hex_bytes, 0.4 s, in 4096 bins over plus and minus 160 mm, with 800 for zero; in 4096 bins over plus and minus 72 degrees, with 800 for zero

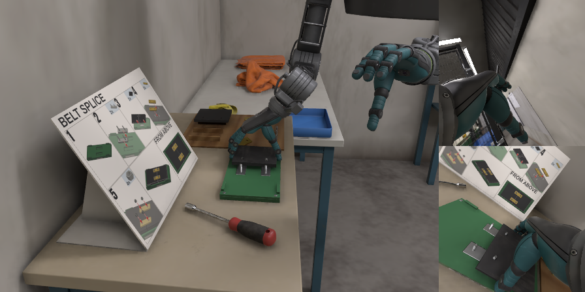R 87 454 989, -2 100 -2, -99 -1 15, 96, tips 16 -18 120, 21 110 121, 4 109 124, -13 109 121. L 224 179 588, -54 57 -61, 38 82 42, 96, tips 15 12 123, 21 -106 124, 4 -106 125, -13 -107 122. Base. Camera 479, -1 39 92, 100 2 0

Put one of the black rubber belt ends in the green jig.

80180081C80080080000080D7BF7F380083E7ED7FC8397F97FA82F7F4800800800800800800000800800800800800800800800800800800800800800800
